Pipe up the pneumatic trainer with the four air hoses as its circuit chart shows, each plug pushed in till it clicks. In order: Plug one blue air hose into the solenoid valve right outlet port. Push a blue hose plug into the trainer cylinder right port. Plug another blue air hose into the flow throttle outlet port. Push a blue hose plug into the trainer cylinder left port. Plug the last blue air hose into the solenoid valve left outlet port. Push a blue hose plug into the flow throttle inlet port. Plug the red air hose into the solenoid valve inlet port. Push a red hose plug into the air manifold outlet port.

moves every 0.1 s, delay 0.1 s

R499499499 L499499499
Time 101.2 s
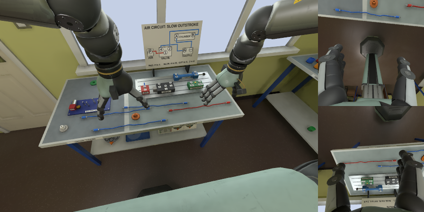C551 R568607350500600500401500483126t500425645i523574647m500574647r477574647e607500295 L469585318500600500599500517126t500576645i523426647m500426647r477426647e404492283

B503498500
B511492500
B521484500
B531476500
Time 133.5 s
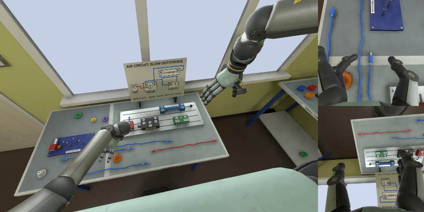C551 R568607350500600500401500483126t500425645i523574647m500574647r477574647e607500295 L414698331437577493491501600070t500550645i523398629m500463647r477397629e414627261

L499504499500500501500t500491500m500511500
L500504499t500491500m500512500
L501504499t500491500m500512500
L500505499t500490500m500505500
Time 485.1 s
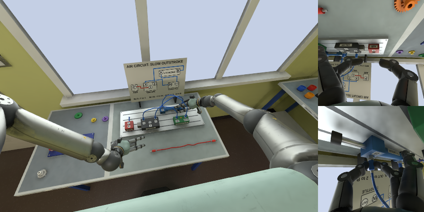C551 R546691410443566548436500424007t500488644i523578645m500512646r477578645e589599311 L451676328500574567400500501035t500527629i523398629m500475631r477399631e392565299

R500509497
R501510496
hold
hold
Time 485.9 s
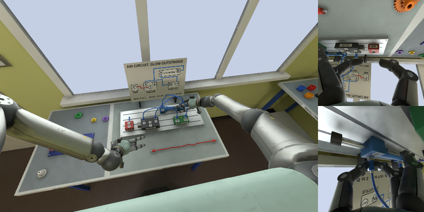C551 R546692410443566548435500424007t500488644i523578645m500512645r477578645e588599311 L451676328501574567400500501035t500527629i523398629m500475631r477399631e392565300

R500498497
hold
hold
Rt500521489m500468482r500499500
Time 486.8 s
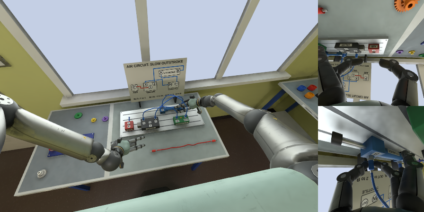C551 R546691409443567548435500424012t500485644i523578645m500514646r477579645e590599310 L451676327500574567400500501035t500527629i523398629m500475631r477399631e391565299

Rt500498499m500502499
Rt500493500i500508496m500507500r500508496
Rt500490500i500514492m500508500r500513492
Rt500492501i500518488r500517489
Rt500496500i500513491r500515489
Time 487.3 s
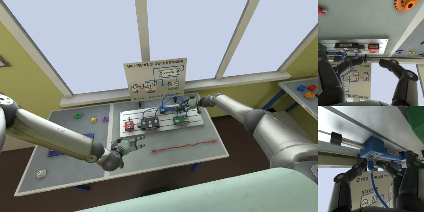C551 R546691409443567548436500424027t500477644i523590638m500521646r477590638e590599310 L451676327500574567400500501035t500527629i523398629m500475631r477399631e391565299

Rt500499500i500511492r500511492
Rr500507495
Ri500505496
Rr500501499
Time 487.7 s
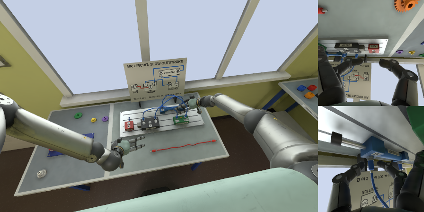C551 R546691409443567548435500424029t500476644i523601630m500523646r477601630e590599310 L451676327500575567400500501035t500527629i523398629m500475631r477399631e391565299

Rr500501499
Rr500502498
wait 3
R500496496498502499500
R502494494496504499500
R506491493493505499500
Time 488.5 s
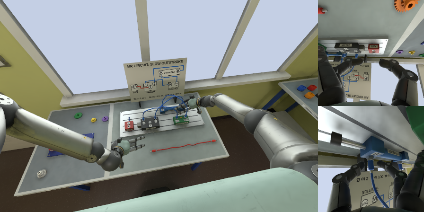C551 R546691408444568547434498425029t500476644i523602629m500523646r477601631e592599309 L451676327500575567400500501035t500527629i523398629m500475631r477399631e392565299

R509490495492506499500
R516488500494505499500
R522487504497502499500
R527487507498501499500
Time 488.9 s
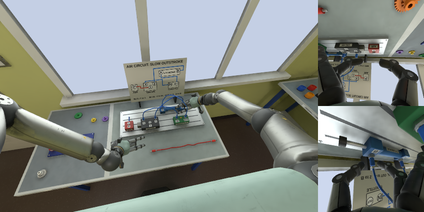C551 R552687408449573545429493430029t500476644i523602629m500523646r477601631e596595309 L451676327500574567400500501035t500527629i523398629m500475631r477399631e391565299

R528489506
R528489503501498500500
R528489498503496500500
R525489488504495500500
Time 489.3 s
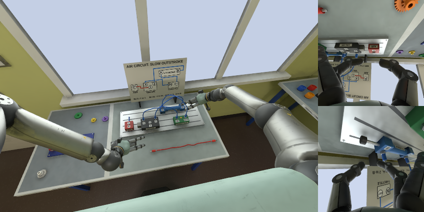C551 R564683410448573544430493429029t500476644i523602629m500523646r477601631e598591310 L451676327500575567400500501035t500527629i523398629m500475631r477399631e391565299

R521490479505494500500
R518492473506493500500
R516493471505494500500
R514494471502501499500
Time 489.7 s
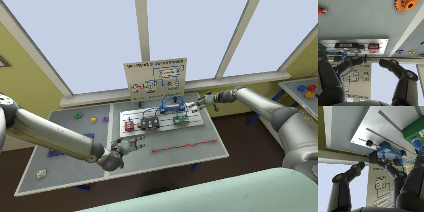C551 R573679401445570545436499423029t500476644i523602629m500523646r477601631e611589300 L451676327500574567400500501035t500527629i523398629m500475631r477399631e391565299

R511494472499507498500
R510493471497511498500
R509493472497512498500
R508495473498511497500
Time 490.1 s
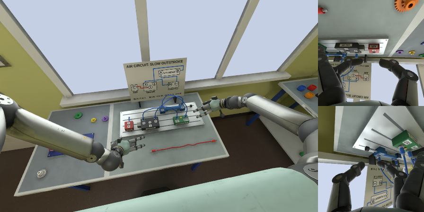C551 R579677390452573549428499431029t500476644i523602629m500523646r477601631e624585287 L450676327500574567400500501035t500527629i523398629m500475631r477399631e391565299

R506496474498511497500
R504497479498509498500
R502498486498506499500
R500498493
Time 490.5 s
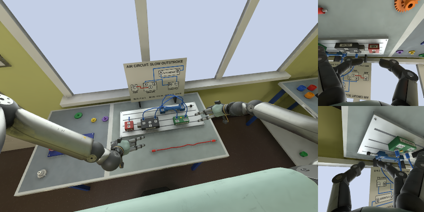C551 R581676381462576553419500442029t500476644i523602629m500523646r477601631e629580280 L450676328500574567400500501035t500527629i523398629m500475631r477399631e391565299

hold
hold
hold
Rt500499501m500500501
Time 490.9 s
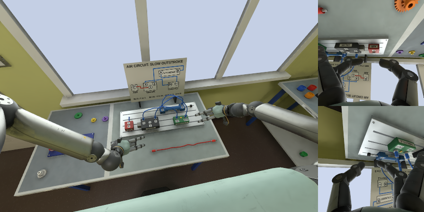C551 R581676380463576553418500443029t500476645i523602629m500523646r477601631e629580280 L450676328500575567400500501035t500527629i523398629m500475631r477399631e391565299

Rt500492503m500507503
Rt500476506m500524505
Rt500463503m500540502
Rt500458498m500542497
Rt500470496m500529495
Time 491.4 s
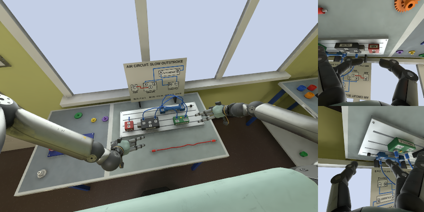C551 R581676380463576553418500443098t500444650i523602629m500559650r477601631e629580280 L450676328500575567400500501035t500527629i523398629m500475631r477399631e391565299

hold
Rt500490497
hold
hold
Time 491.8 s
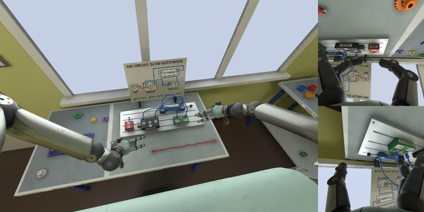C551 R581676380463576553418500443126t500426646i523602629m500573647r477601631e629580280 L450676328500574567400500501035t500527629i523398629m500475631r477399631e391565299

Lt500505506m500494506
Lt500518514m500479514
Lt500535517m500463516
Lt500539510m500460509
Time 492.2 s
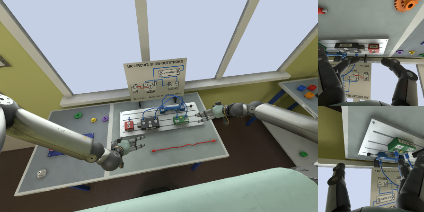C551 R581676380463576553418500443126t500424645i523602629m500574647r477601631e629580280 L450676328500574567400500501072t500544643i523398629m500453645r477399631e391565299

Lt500528503
Lt500518498m500487499
hold
Lm500499500
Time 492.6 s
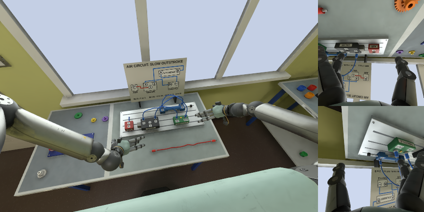C551 R581676380463576553418500443126t500424645i523602629m500574647r477601631e629580280 L450676328500574567400500501126t500574646i523398629m500426647r477399631e391565299

R500499498500501500500t500502500m500498500r500502498 Lt500499499m500502500r500498498
R500499494497503501500t500506500m500495500 Lt500495500m500506500
R501498489495505503500t500509500m500492500 Lt500492500m500508500
R500498485492508505500t500510500m500490500 Lt500490500m500510500r500498498
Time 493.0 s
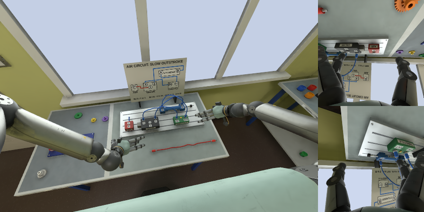C551 R582676377463578551416496446121t500430646i523602629m500568647r477600631e630579279 L450676328500575567400500501120t500570645i523398629m500432647r477399631e391565299

R499499481489511506500t500510500m500490500 Lt500490500m500510500
R498500479488512506500t500508499m500490499 Lt500492500m500510500
R496499479488512506500t500507499m500489499 Lt500494499m500510499
R495499480489512505500t500506499m500489500 Lt500494499m500511499
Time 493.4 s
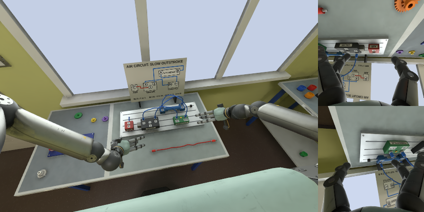C551 R581676369464582544409480464097t500440645i523602629m500555646r477600631e632577277 L450676328500574567400500501097t500559645i523398629m500444647r477400631e391565299

R493500480489512505500t500506500m500489500 Lt500494500m500511500
R490500479488513505500t500507500m500489496 Lt500493500m500511500
R490500481488513504500t500508500m500489491 Lt500492500m500511500
R488500481489513503500t500509500m500489487 Lt500491500m500511500
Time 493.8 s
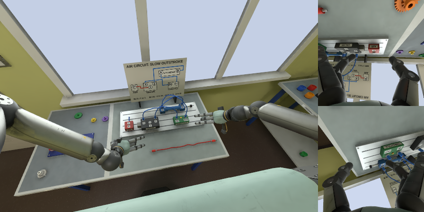C551 R578677361466587536406469486075t500447645i523602629m500540642r477600631e632576277 L450676328500574567400500501077t500553645i523398629m500458646r477400631e391565299

R485500481489513503500t500509497m500490488 Lt500491500m500512500
R484501481489513503500t500509494m500490493e497503505 Lt500491500m500512500
R484502482489513503500t500509491m500490497 Lt500491500m500512500
R483503483489514502500t500509488m500490499 Lt500492500m500505500
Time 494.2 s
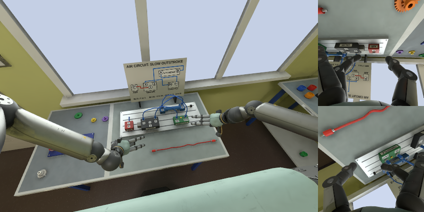C551 R571678353468590528407464511051t500459640i523602629m500527631r477600631e632577278 L450676328500574567400500501054t500543645i523398629m500472647r477400631e391565299

R482504483489514501500t500510489 Lt500491500m500505500
R480504482490514501500t500510493m500495500 Lt500490500m500504500
R479504482490514500500t500508496m500495500 Lt500488500
R479505483490515500500t500507499 Lt500494500m500501500
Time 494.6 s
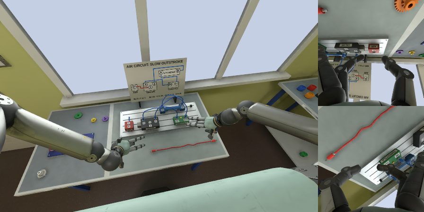C551 R563680346472594520413466536031t500471629i523602629m500519631r477600631e629582280 L450676328500574567400500501038t500532645i523398629m500477646r477400631e391565299

R479505485491515499500t500506500 Lt500496499i500502502m500507499r500499499
R478506485491515499500t500506501 Li500500499m500501500r500498498
R477507485491515499500 Lt500495499m500499500
R477508486491516498500t500505500 Lt500496499i500500499m500502499
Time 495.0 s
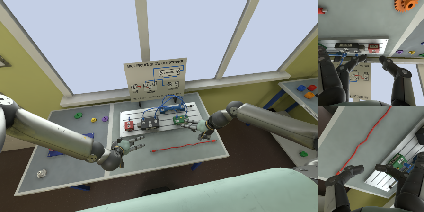C551 R554683339477596513424473559023t500477629i523602629m500517631r477600631e624589284 L451676328500575567400500501031t500528645i523400631m500479646r477401632e391565299

R478509487492516497500t500505500 Lt500499500m500498500r500497497
R479510488493516496500t500501499m500498499 Lt500498501
R480511489493516496500t500503498i500497503m500493497r500500499 Lt500498500i500496497m500502500
R481512490494516496500t500502500i500501500m500501500r500502498 Lt500496499i500499499m500508498r500501500
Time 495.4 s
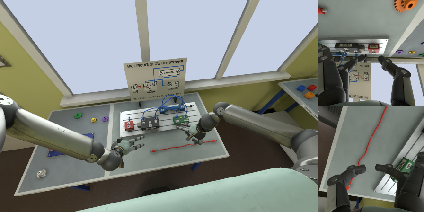C551 R546688335484598507440485578017t500480629i523602630m500515630r477600632e615597288 L451676328500575567400500501029t500525645i523402633m500479646r477401633e391565299

R481513491495516495500m500502501r500504496 Lt500499500i500496496m500499500r500496497
R483515492496516495500r500503498 Lm500496501r500497498
R485516493496517495500 Lr500494495
R488519493497517494500r500503497
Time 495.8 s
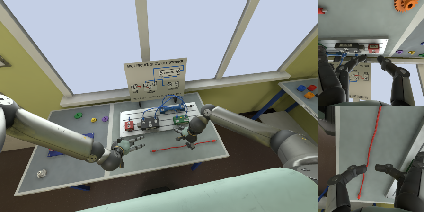C551 R538694332492600503460494592017t500482629i523602630m500516630r477600631e605605292 L451676328500575567400500501028t500524645i523398629m500478646r477400631e391565299

R491519496499516494500
R495515497500512495500
R498510498500509497500
R499505499500505498500
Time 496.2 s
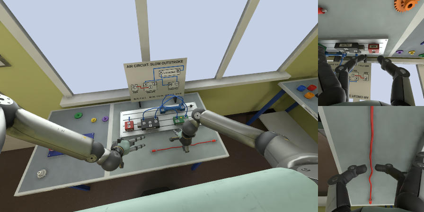C551 R536701331499600502478498598017t500482629i523602630m500516630r477602629e598610293 L451676327500575567400500501029t500524645i523398629m500478646r477398629e392565299

hold
hold
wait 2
R500502499
R500506499
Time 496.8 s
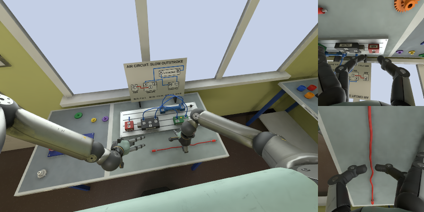C551 R536702331500600502480498598017t500482629i523602630m500516630r477602629e597611293 L451676328500574567400500501029t500524645i523398629m500478646r477398629e392565299

R500510499
R500511499
R501512500e497501501
R501512500
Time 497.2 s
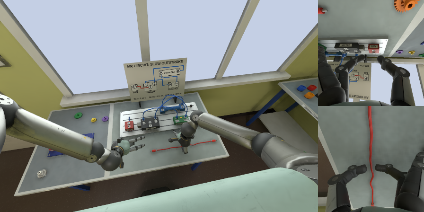C551 R536707331500600502480498598017t500482629i523602630m500516630r477602629e596612293 L451676328500574567400500501029t500524645i523398629m500478646r477398629e392565299

R500509500
R499506498
R499502499
hold
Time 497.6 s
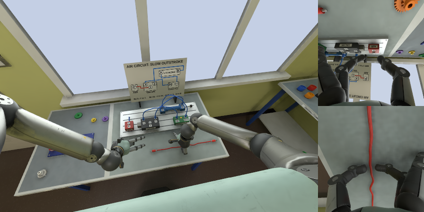C551 R536710331500600502480498598017t500482629i523602630m500516630r477602629e596612292 L451676328500574567400500501029t500524645i523398629m500478646r477398629e392565299

hold
Rt500501500m500498500
Rt500505500m500495500
hold
Rm500495500
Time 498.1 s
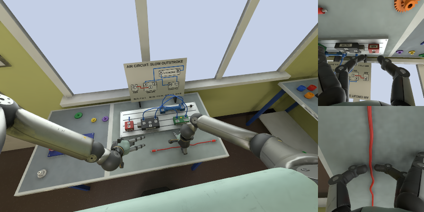C551 R536710331500600502480498598010t500485628i523602630m500513630r477602629e596612292 L451676328501574567400500501029t500524645i523398629m500478646r477398629e392565299

R500500499t500503500m500495500
Rt500503500m500495500
Rt500503500m500495500
Rt500503500m500495500 L500499499
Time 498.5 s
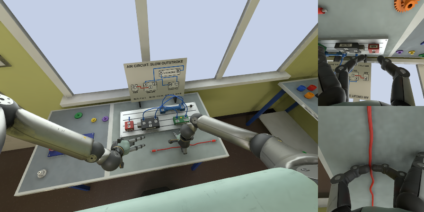C551 R536710331500600502480498598002t500488629i523602630m500508631r477602629e596612292 L451676328500574567400500501029t500524645i523398629m500478646r477398629e392565299

Rt500504500m500495500
Rt500504500m500495500
R500499499t500501500m500498499
R500497499t500503498i500499501m500494497r500497503
